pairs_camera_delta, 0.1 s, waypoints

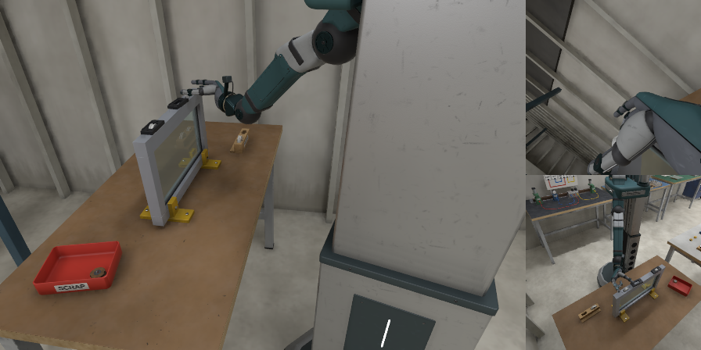R -230 -279 1067, -99 -11 9, 14 -53 84, 60, tips 15 -4 125, 15 97 125, 6 44 75. Base. Camera 1343, -2 -85 -53

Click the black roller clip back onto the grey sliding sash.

position x=+0 y=+0 z=+0 grip=-1 thumb thumb_x=+0 thumb_y=+0 thumb_z=-1 index index_x=+0 index_y=+0 index_z=+0 middle middle_x=+0 middle_y=+0 middle_z=+0 | base forward=+0 left=+0 turn_left=-1.5
